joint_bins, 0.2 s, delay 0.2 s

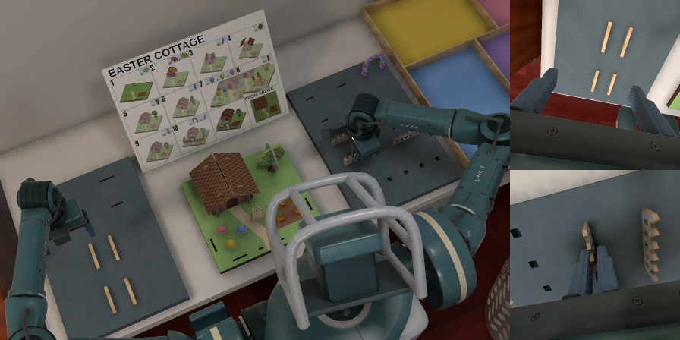R joints 82 58 -99 100 -97 75 -47, 453 -296 39, 0 0 -100, 100 0 0, 8. L joints 127 68 -125 93 -77 89 21, 451 419 216, 0 0 -100, 1 -100 0, 90. Torso joints 382. Base. Camera -272 242 1614, 45 -16 -88, -41 -91 -4

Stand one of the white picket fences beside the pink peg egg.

129 129 129 129 129 130 128 0 128 128 128 128 128 128 128 208 128 128 128 128
